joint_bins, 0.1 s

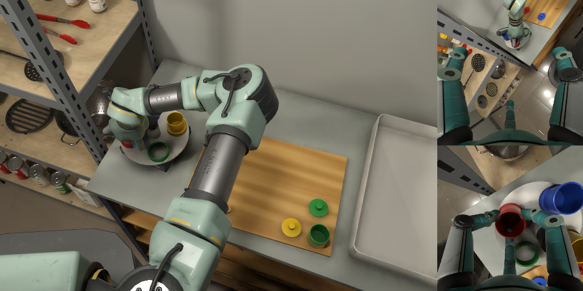R joints 93 28 -116 105 -129 58 -24, 539 -69 927, 31 24 -92, 15 -97 -20, 37, tips 0 -26 145, 24 14 146, -23 12 145. L joints 89 49 -37 141 -118 113 -89, 373 136 1263, 46 -51 -73, -80 -60 -8, 142, tips 0 82 147, 71 -41 147, -71 -41 147. Torso joints 434. Base. Camera -30 -308 1784, 52 0 -86, -5 -100 -3

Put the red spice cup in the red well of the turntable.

128 128 128 128 129 128 127 41 128 126 128 132 130 129 125 130 129 128 128 128 128 128 128 128 255 128 128 128 128 128 128 128 128 128 128 128 128 128
